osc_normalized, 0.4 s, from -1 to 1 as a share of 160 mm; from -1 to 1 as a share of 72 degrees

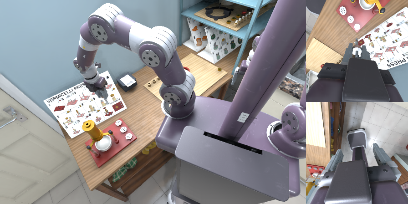R 370 -50 311, 0 0 -100, 0 -100 0, 94. L 53 606 318, 0 0 -100, -16 99 0, 27. Base. Camera -298 62 948, 51 34 -79, 42 -90 -12

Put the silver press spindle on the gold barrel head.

[-0.002, -0.001, 0.001, 0.000, 0.000, 0.000, -1.00, -0.360, 0.005, 0.160, 0.003, 0.002, 0.211, 0.68, 0.000, 0.000, 0.000]
